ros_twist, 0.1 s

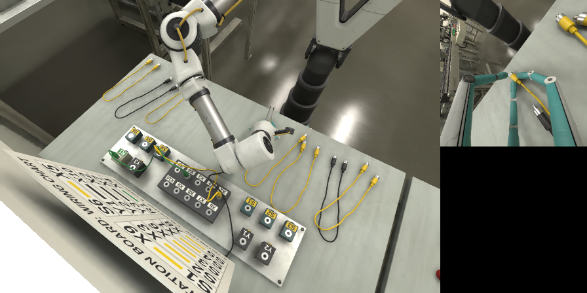R 294 -97 17, -78 -6 -62, 62 5 -79, 18, tips 0 -22 200, 14 7 201, -8 4 199. Base. Camera 772 -46 688, -40 -22 -89, -45 89 -2

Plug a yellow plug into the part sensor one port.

twist: {linear: {x: 0.000, y: 0.000, z: 0.000}, angular: {x: 0.00, y: 0.00, z: 0.00}}
gripper: {position: 0.003}
thumb: {thumb_x: 0.000, thumb_y: 0.000, thumb_z: 0.000}
index: {index_x: 0.000, index_y: 0.000, index_z: 0.000}
middle: {middle_x: 0.000, middle_y: 0.000, middle_z: 0.000}
cmd_vel: {linear: {x: 0.000, y: 0.000}, angular: {z: 0.00}}
